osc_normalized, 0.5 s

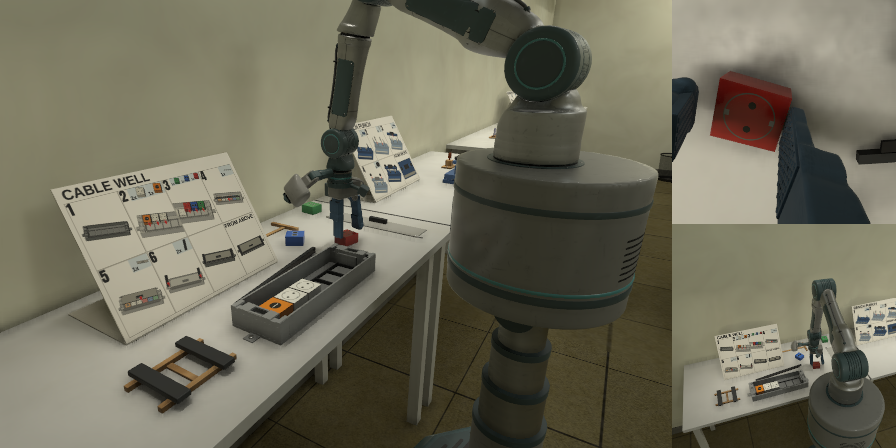R 501 61 37, 0 -1 -100, 4 100 -1, 60. Base. Camera -299 871 469, 67 -66 -34, -70 -71 0

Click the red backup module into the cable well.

[0.007, 0.003, -0.071, 0.000, 0.000, 0.000, -0.32, 0.000, 0.000, 0.000]
